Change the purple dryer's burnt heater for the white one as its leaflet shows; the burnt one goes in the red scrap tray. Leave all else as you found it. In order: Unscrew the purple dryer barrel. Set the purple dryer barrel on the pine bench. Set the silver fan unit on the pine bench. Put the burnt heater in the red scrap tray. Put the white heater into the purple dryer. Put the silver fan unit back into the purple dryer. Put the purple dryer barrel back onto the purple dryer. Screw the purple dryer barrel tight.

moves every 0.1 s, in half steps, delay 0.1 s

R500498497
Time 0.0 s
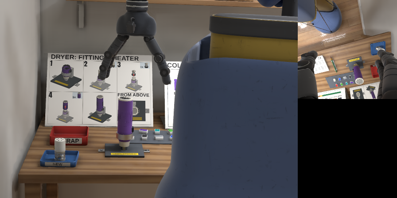C514 R494567591500600500403500525152t500408677i515590678m485590678e601478610

R502498499
R503498500 B500500502
R506498501500502500500 B500500503
R507498502 B500500504
R509498505500502500500 B500500506
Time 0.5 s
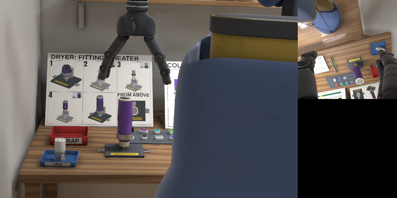C514 R494567591500600500403500525152t500408677i515590678m485590678e601478610

R511498507500504500500 B500500508
R512498508 B500500510
R513498510500504500500 B500500511
R516498510500506500500 B500500512
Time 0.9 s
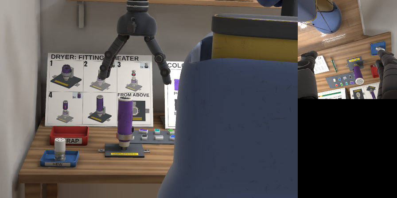C514 R494567591500600500403500525152t500408677i515590678m485590678e601478612

R517498512502506499500e521496504 B500500513
R520498515502506499500e523494502 B500500515
R521498516500506500500e526498507 B500500516
R523498515500506500500e528502508 B500500517
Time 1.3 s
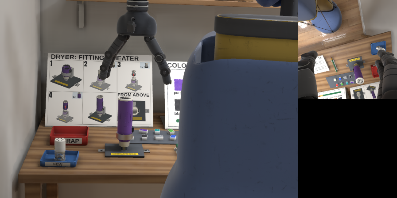C514 R494567591500600500403500525152t500408677i515590678m485590678e600478614

R524498517500508500500e528500508 B500500518
R525498518500508500500 B500500519
R526498520500508500500 B500500520
R528500521500508500500 B500500522
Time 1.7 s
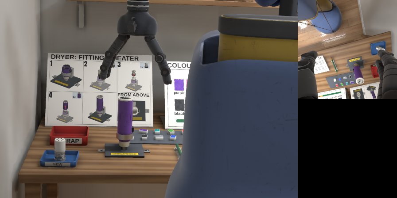C514 R494567591500600500403500525152t500408677i515590678m485590678e600478617

R529498523502510499500e535498508 B500500522
R529498523502510499500e535496505 B500500523
R530496522500510500500e536498509 B500500523
R532498523500508500500e537500511 B500500524
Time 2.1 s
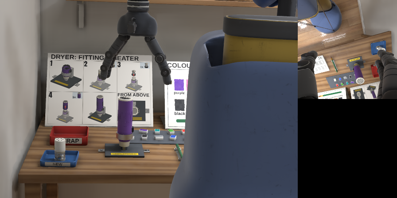C514 R495567591500600500403500526152t500408677i515590678m485590678e599478621

R530498524500508500500e536502512 B500500524
R530498524500510500500e536502512 B500500525
R530498524502512499500e537500511 B500500525
R533498525502510499500e537500511 B500500525
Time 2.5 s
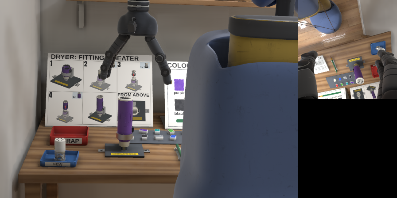C514 R495567591500600500403500526152t500408677i515590678m485590678e598478626

R533500525500510500500e539502512 B500500525
R533498525500510500500e539502512 B500500525
R530498524500510500500e536502512 B500500525
R530498524500510500500e537502511 B500500524
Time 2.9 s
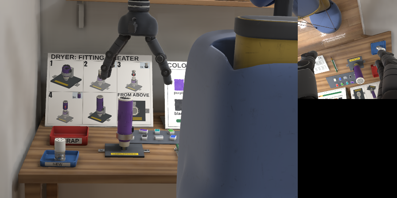C514 R495567592500600500403499526152t500408677i515590678m485590678e596478630

R530498522499510498500e536502512 B500500524
R530498522502510499500e534502511 B500500524
R529498523502508499500e534500511 B500500523
R526500523500508500500e536502512 B500500522
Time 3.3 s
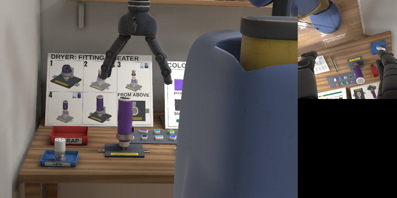C514 R495567591500600500403500526152t500408677i515590678m485590678e595478634

R526498523500508500500e534502511 B500500522
R526498520500508500500e532502510 B500500521
R525498518502508499500e529502510 B500500520
R522498518502508499500e528502508 B500500519
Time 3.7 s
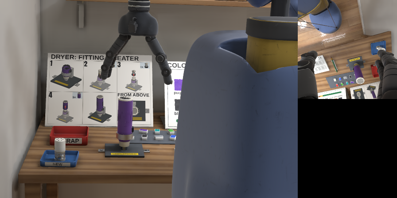C514 R495567592499600500403500526152t500408677i515590678m485590678e593478638

R521498516500508500500e529502510 B500500518
R520498515500508500500e526502510 B500500517
R519498513500506500500e523502509 B500500516
R516500513499504498500e522502508 B500500514
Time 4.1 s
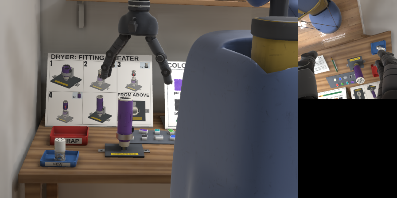C514 R495567592499600500403499526152t500408677i515590678m485590678e592478641

R514498511502504499500 B500500513
R513498510502506499500 B500500512
R511498507 B500500510
R511500507500504500500 B500500508
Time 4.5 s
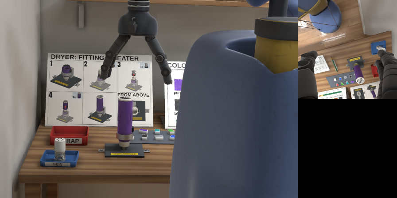C514 R495567592500600500403500526152t500408677i515590678m485590678e590478643

R509498505 B500500507
R505498503500502500500 B500500506
R503498500 B500500504
B500500503
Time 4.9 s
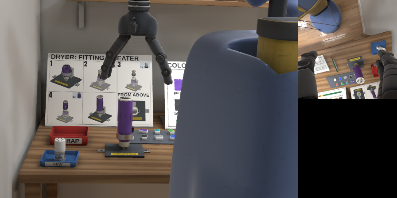C514 R495567592500600500403500526152t500408677i515590678m485590678e590478644

hold
R499498498
hold
hold
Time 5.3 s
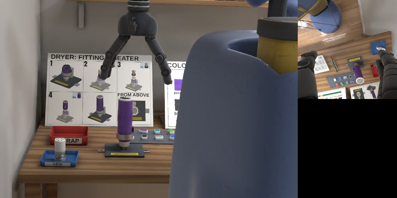C514 R495567592500600500403500525152t500408677i515590678m485590678e589478644

hold
R498504510500504500500t500508500i500492500m500492500e512490496
R493510526500508500500t500512500i500488500m500488500e524472485
R491520549500516500500t500511500i500489500m500489500e534456475
R489528569500522500500t500509499i500490499m500490499e537450467
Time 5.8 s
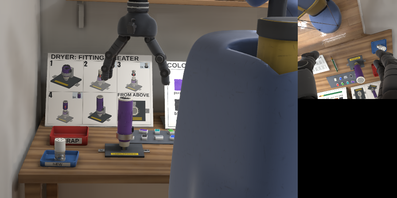C514 R494568595500600500404500528145t500415677i515583679m485583679e591475643

R486532584500526500500t500507499i500489499m500489499e533456468
R486534591501528502500t500506500i500489500m500489500e519486492
R485534592501528502500t500506500i500488500m500488500e510516518
R485536592501528502500t500507500i500488500m500487500e504532530
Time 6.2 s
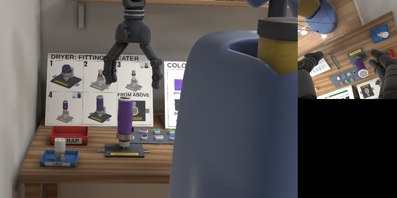C514 R492575612501600500411501545121t500426677i515569678m485569678e596467637

R486536591501528502500t500508500i500488500m500488500e500536531
R485534589501528502500t500508500i500488500m500488500e497536531
R484532585503528500500t500509500i500488500m500488500e493536526
R486532578503524500500t500509500i500488500m500488500e491534523
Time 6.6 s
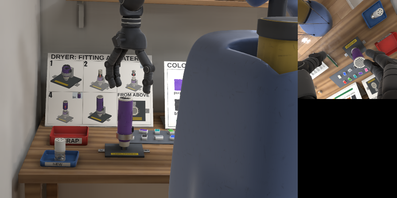C514 R489583632500600499422501563098t500434677i515555678m485555678e596474643

R491524559503518500500t500509500i500495500m500495500e494526518
R493514536503512500500t500510500i500495500m500495500e496518514
R497506515503506500500t500509500i500497500e496510508
R497500503t500506500i500499500m500499500e498504504
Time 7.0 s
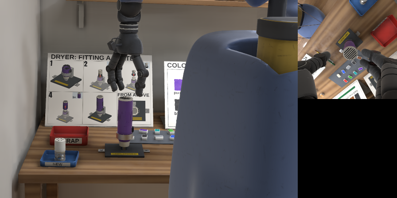C514 R488588646501600499432501573078t500445677i515546678m485545678e595479646

Rt500506499i500493499m500493499e500504503
Rt500503500i500499500m500499500
Ri500499500m500499500
Rt500511499i500494499m500494499
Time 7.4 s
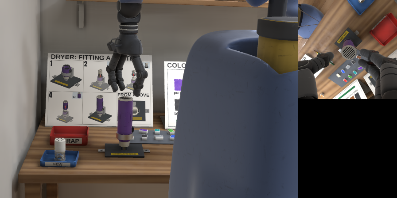C514 R488589646500600500432500573065t500453676i515541678m485540678e595479647

R496496495t500503500i500501500m500501500
hold
hold
R499498496
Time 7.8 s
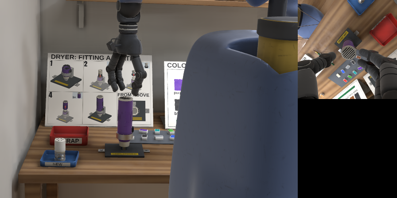C514 R487588646500600500432500573058t500459676i515539677m485539677e595479646

hold
Rm500501500
R497506500
R496522501
R496540501
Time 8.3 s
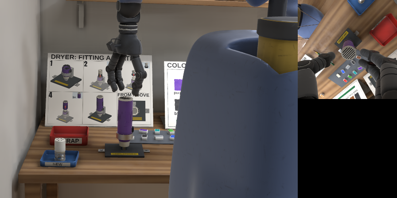C514 R487588646500600500432500573063t500457676i515542678m485542678e594480647

R497554500e492532519
R499556498t500508500i500492500m500492500e492532519
R499546498t500512500i500488500m500488500e494530518
R500530497t500512500i500488500m500488500e496522514
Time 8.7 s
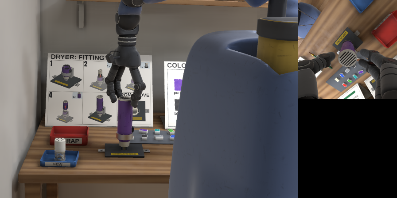C514 R487599647500600500432500573061t500458676i515541678m485541678e592485650

R500512497t500503500i500498500m500498500e501510507
Rt500510497i500494498m500494498
Rt500519493i500487496m500487496
Rt500526490i500481494m500480494
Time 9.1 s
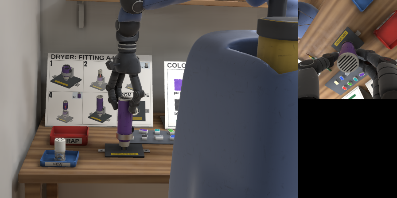C514 R487604647500600500432500573042t500467676i515532678m485532678e592487651

Rt500524491
Rt500525491i500481495m500480495
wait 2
R497498497500478500500i500482495
R497498497500452500500
